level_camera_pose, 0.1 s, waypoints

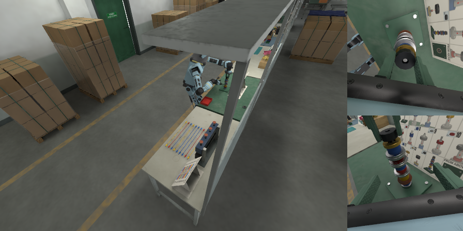R 691 1277 2044, 89 31 33, 35 0 -94, 110. L 771 1223 2096, 0 100 0, 41 0 -91, 39. Base. Camera 2272, -5 69 72, 100 7 0
R673819761589531533535500406110 L693806774500600500541500409039 B500500500

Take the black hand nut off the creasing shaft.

R673819761589531533534500406110 L693806774500600500541500409033 B499500500
